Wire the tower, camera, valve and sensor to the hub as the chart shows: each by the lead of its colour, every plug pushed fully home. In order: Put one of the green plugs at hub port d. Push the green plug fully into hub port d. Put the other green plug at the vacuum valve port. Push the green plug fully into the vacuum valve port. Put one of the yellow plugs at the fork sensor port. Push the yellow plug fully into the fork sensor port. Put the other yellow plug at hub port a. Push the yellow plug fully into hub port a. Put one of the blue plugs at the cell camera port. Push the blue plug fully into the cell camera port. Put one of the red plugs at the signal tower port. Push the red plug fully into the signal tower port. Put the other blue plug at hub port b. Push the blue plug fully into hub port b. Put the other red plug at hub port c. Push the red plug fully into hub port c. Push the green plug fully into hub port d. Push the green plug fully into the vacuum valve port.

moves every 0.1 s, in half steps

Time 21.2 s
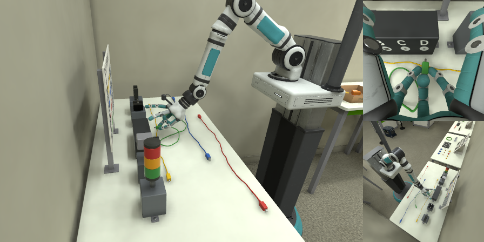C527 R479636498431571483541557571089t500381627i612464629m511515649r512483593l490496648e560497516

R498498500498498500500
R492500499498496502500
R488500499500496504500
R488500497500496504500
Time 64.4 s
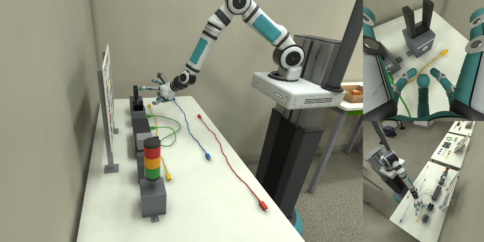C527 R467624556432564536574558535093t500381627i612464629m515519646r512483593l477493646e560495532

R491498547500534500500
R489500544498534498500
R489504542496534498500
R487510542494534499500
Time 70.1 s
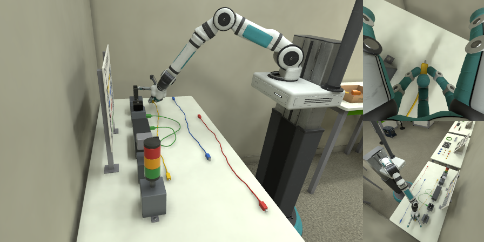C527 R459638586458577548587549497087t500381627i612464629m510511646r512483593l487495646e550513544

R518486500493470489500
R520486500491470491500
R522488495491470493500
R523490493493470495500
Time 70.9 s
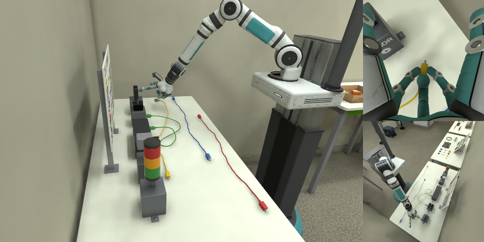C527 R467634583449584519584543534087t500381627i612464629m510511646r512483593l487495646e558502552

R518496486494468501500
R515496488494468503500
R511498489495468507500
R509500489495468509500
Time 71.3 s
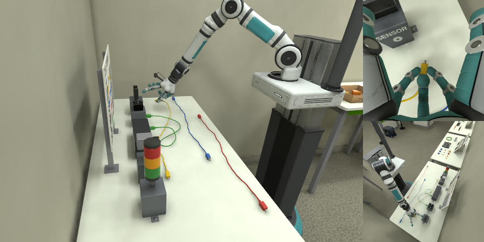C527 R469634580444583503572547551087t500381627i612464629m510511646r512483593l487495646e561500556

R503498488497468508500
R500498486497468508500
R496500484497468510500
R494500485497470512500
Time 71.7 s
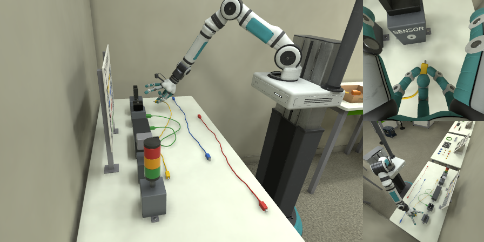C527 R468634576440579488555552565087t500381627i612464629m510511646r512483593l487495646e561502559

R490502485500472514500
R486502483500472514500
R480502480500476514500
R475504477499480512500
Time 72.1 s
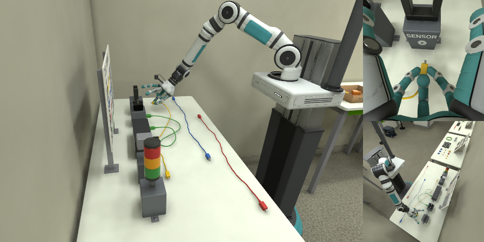C527 R464635572436573476536557574087t500381627i612464629m510511646r512483593l487495646e559506562

R471506477501486510500
R473506479503492506500
R484502486
hold
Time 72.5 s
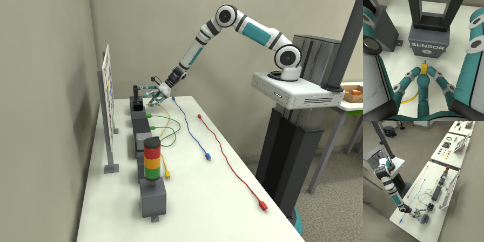C527 R459636569435571473530557577087t500381627i612464629m510511646r512483593l487495646e557511561

hold
hold
hold
hold
R498498498
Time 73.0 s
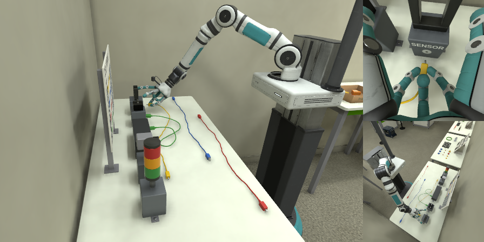C527 R459636569435571473531557576087t500381627i612464629m510511646r512483593l487495646e557510561

R494496497500498500500
R492496497
R490498497
R489498495500500498500
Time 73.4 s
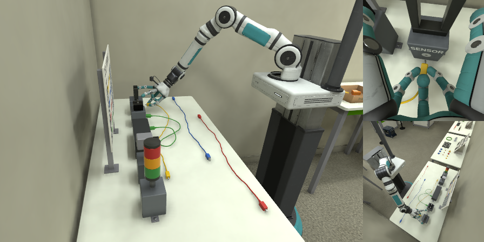C527 R456636568435571473530557577087t500381627i612464629m510511646r512483593l487495646e556512561

R489498495
R492498497
R494498497
R496498496
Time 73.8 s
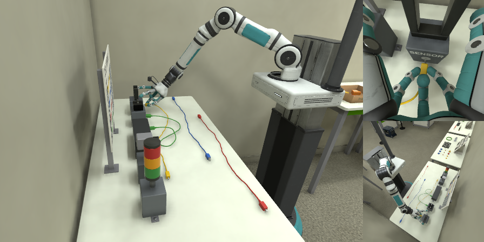C527 R454636568436572473530557577087t500381627i612464629m510511646r512483593l487495646e555513560

R496498498
R496496498
R496496498
hold
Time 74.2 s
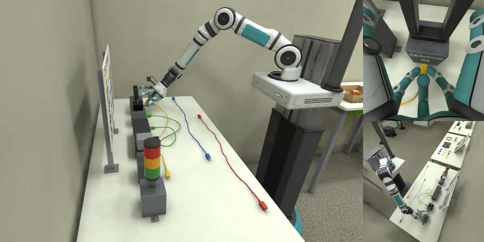C527 R453636567436572473530557577087t500381627i612464629m510511646r512483593l487496646e555513560

R498498498
R496498498
R496496498
R496496498
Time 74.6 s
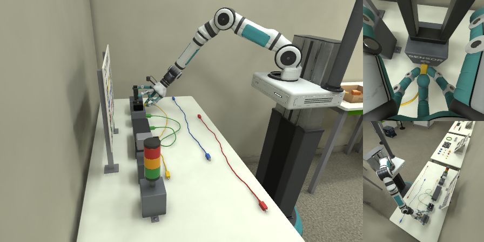C527 R452636567436572473531557576087t500381627i612464629m509512646r512483593l486496646e554514560

R496496496
R496498496500498500500
R496496496
R494498497
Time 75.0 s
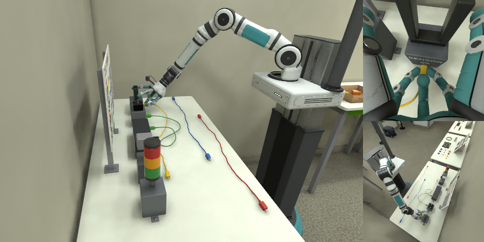C527 R451636567436572472530557577087t500381627i612464629m508513646r512483593l486496646e554514560

R494498497
R496498496
hold
hold
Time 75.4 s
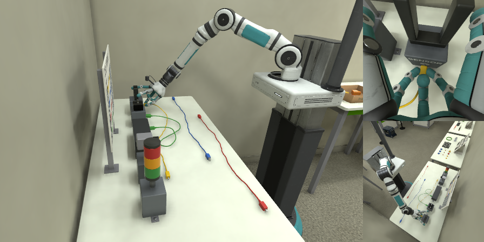C527 R451636567436572472530557577087t500381627i612464629m506513645r512483593l486495646e554514559

Rm503505500l494498500
hold
Rm504504500
Rm504504500l494498500
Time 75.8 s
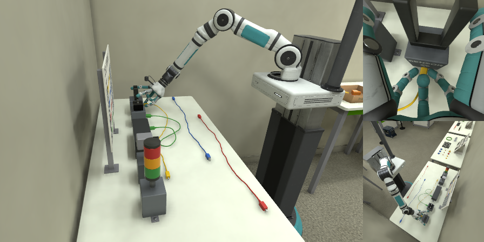C527 R450636566436572472530557577090t500381627i612464629m509517645r512483593l481494646e554515559

Rm505505500l494498500
Rm504503501l496499501
hold
Rm501499501l500500501
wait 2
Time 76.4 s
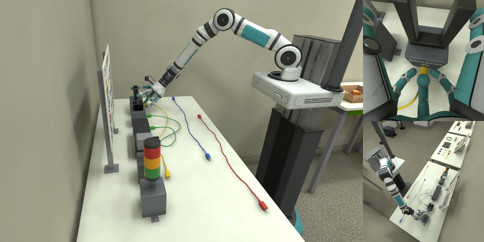C527 R450636567436572472530557577094t500381627i612464629m514520646r512483593l476492647e554515559

R510500501500506500500
R519500504500512502500
R525500505500514502500
R527502505500516502500
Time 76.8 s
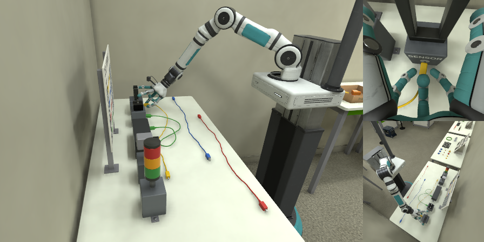C527 R453636568434571476535557575093t500381627i612464629m514520646r512483593l477492647e555512559

R525504505500516502500
R523504503500512500500
R514500502500506500500
hold
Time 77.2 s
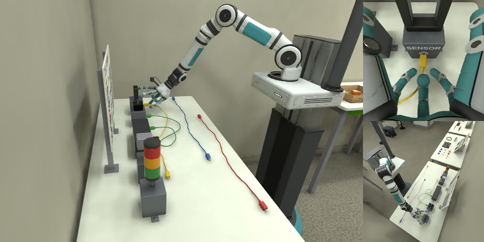C527 R457637569432571482541557571093t500381627i612464629m514520646r512483593l477492647e556510558

hold
hold
Rm497495500l506502500
hold
Rm497495500
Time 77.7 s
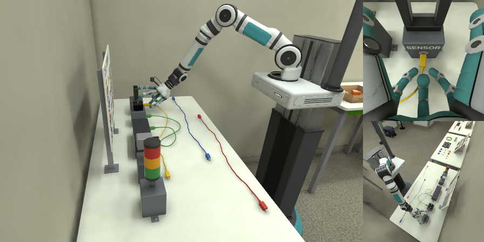C527 R457637569432571482541557571090t500381627i612464629m512516646r512483593l481494647e556510558

Rm497495500l506502500
Rm497495500l506502500
Rm496495500l506502500
Rm496495500l506502500
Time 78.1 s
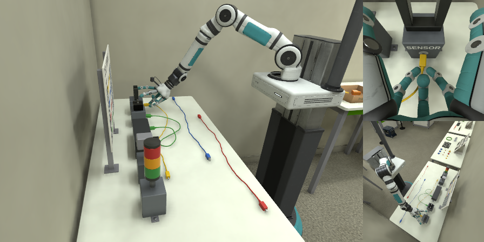C527 R457637569432571482541557571086t500381627i612464629m508511647r512483593l487496647e556510558

Rm496495500l506502499
Rm496495499l507502498
Rl508502497
Rm496494497l509503496
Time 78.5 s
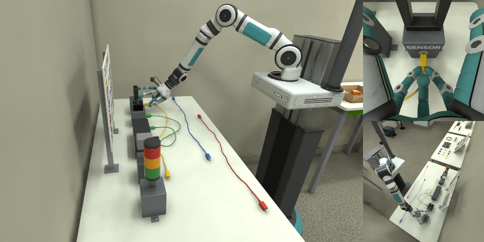C527 R457637569432571482541557571084t500381627i612464629m506508647r512483593l490497648e556510558

Rm494492494l511503494
Rm492490493l512504493
hold
R496496498m491491493l512505493
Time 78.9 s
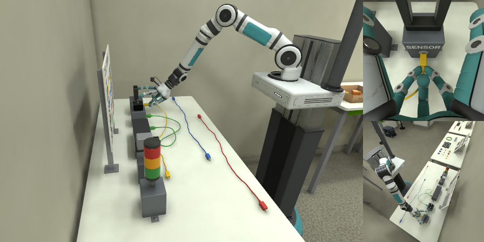C527 R458637569432571482541557571083t500381627i612464629m506506647r512483593l491496647e556510558

Rm490492493
R494496497
R492496497
R492496497m498497498l505501497
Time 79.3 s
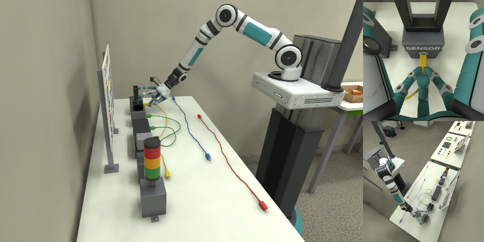C527 R457637569432571482541557571083t500381627i612464629m504508647r512483593l490498648e556510558

R492496497m498494496l507500496
R490498497m497491494l509498495
R489498495m497487493l512497494
R487496495m498487493l514496493
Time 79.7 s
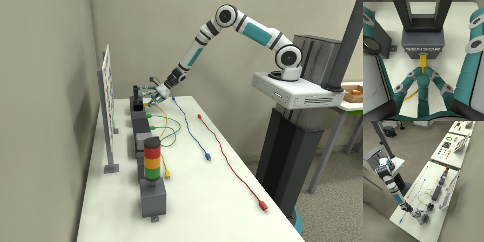C527 R456637569432571483541557571083t500381627i612464629m505507646r512483593l490497647e555510558

R487494495m498487494l515496493
R487494495
R485492494
R483492494
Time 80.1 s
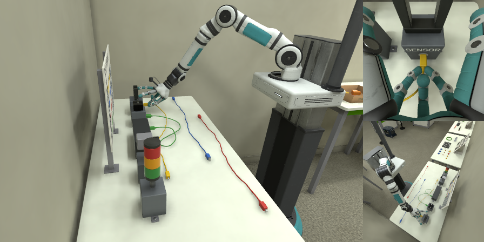C527 R456637569432572483542557571083t500381627i612464629m506507646r512483593l491496647e555511558

R481492494
R481492494
R481492494m497497499l505502498
Rm496495497l508502496
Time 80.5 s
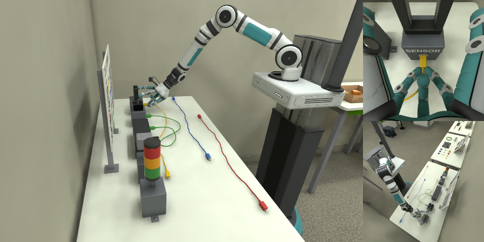C527 R455637568432571483541557571084t500381627i612464629m504510647r512483593l489500648e555511558

Rm495492496l512502494
Rm497487493l514497493
Rm500484493l515495493
R485494496
R483492494
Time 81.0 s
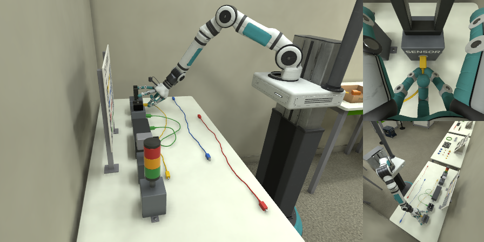C527 R455637568432572483542557571084t500381627i612464629m503509647r512483593l488500648e555511558

hold
R481490494
R479490492
R477490493500500504500
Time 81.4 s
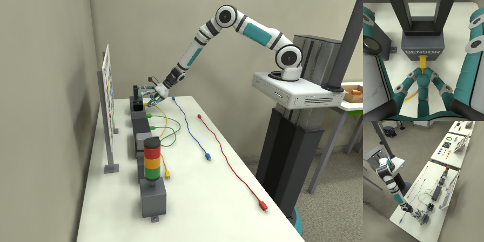C527 R455637568433572483542556571084t500381627i612464629m503510647r512483593l488500648e555511558

hold
hold
R481492494
R485492496
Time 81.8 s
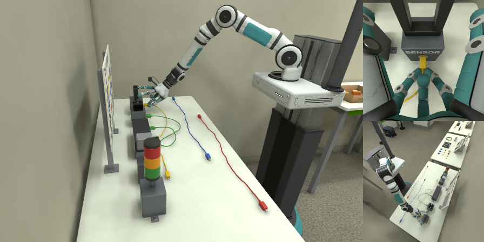C527 R455637568432572483542556571084t500381627i612464629m503510647r512483593l487500648e555511557

R489494495
R491494495
R494494497
R496494496
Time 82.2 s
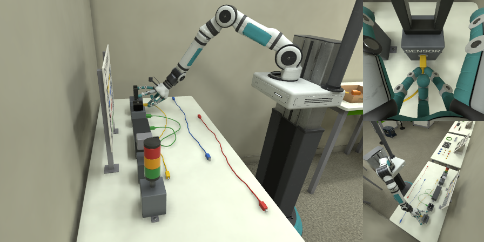C527 R456637569432571483542556571083t500381627i612464629m504508647r512483593l489498648e555511558

R498494496
R500492498
R502492498
R502492500m497498498l505503497
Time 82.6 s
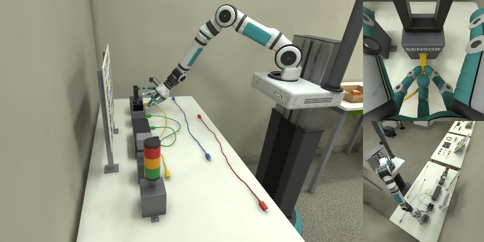C527 R456637569432571483541557571083t500381627i612464629m507505647r512483593l491495647e555510558

R504494500m494498497l507505496
R506496499m492498496l509508494
Rm491497495l511508493
Rm489496494
Rm488494493
hold
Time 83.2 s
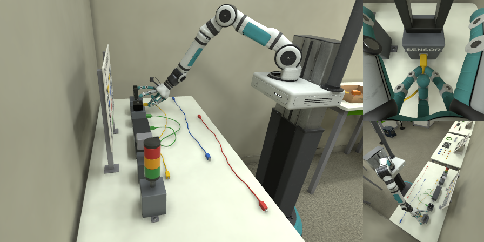C527 R456637568431571483541557571084t500381627i612464629m505508647r512483593l491498647e556510558

Rm504505501l494498501
Rm504504501
R506498501m505504501
Rm505504500l494498500
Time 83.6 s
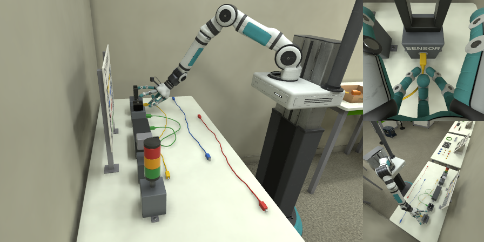C527 R457637569431571483541557571087t500381627i612464629m508512648r512483593l486496648e556510558

Rm504505500l494498500
Rm503505500
Rm503505500l495498500
Rm503505500l495498500
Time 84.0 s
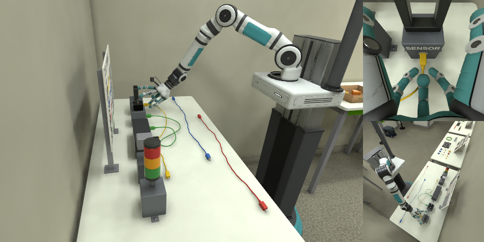C527 R457637569431571483541557571091t500381627i612464629m512517647r512483593l480494648e556510558

Rl496498499
hold
Rm501501499
hold
hold
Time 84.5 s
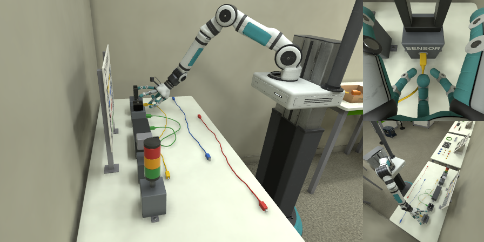C527 R457637569431571483541557571093t500381627i612464629m514520646r512483593l477492647e556510558

R508474501
R514450502500502502500
R522436501500502504500
R528438497
